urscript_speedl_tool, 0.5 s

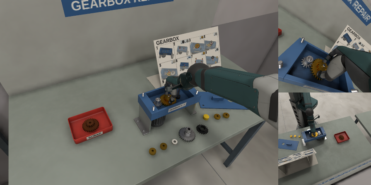R 143 563 568, -8 100 -2, -21 0 98, 21, tips 15 23 124, 16 72 126, 7 45 63. Base. Camera 699, 2 69 73, 100 -3 0

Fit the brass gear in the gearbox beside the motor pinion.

speedl(in_tool([0.000, 0.000, -0.005, 0.00, 0.00, 0.00]), a=5)
rq_move(171)
set_thumb([0.000, -0.011, 0.000])
set_index([-0.001, 0.015, -0.001])
set_middle([0.000, -0.002, 0.020])
set_base([0.000, 0.000, 0.000])
